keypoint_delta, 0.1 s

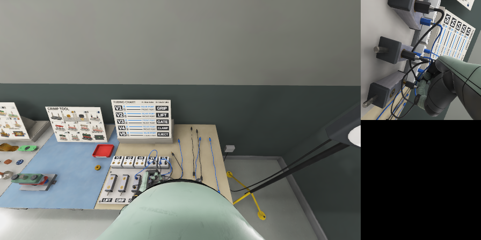R -116 808 245, 80 41 44, -49 0 87, 0, tips 23 46 129, 25 61 131, 8 54 76, -13 52 67. Base. Head 0 49. Camera 903, 0 75 66, 100 0 0

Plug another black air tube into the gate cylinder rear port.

R500502500500500500500500500t503524485i505477482m500500500r500500500 B500500500
